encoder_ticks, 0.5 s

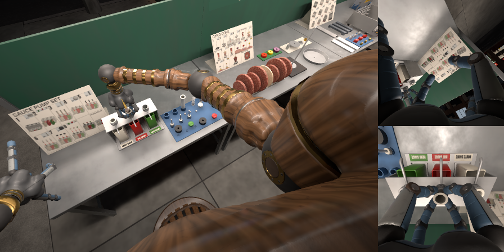R joints 14 62 -80 69 60 -88 6, 758 11 998, 1 0 -100, 68 73 1, 25, tips 0 -23 178, 23 -1 178, 0 21 177, -22 -1 178. L joints 100 77 -125 133 9 -46 -23, 569 440 1082, 75 2 -66, -3 100 0, 57, tips 0 39 179, 146 0 158, 0 -38 179, -145 0 158. Torso joints 544. Base. Camera 96 -29 1773, 45 -25 -86, -48 -88 0
2211,2751,1132,2835,2731,1051,2116,25,0,-23,178,23,-1,178,0,21,177,-22,-1,178,3189,2919,625,3566,2153,1523,1791,57,0,39,179,146,0,158,0,-38,179,-145,0,158,544,0,0,2048

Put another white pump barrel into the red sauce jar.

2210,2750,1131,2833,2730,1051,2116,58,0,-36,179,36,-1,178,0,43,179,-36,-1,179,3189,2919,626,3566,2154,1523,1791,58,0,39,179,146,0,158,0,-39,179,-146,0,158,544,0,0,2048
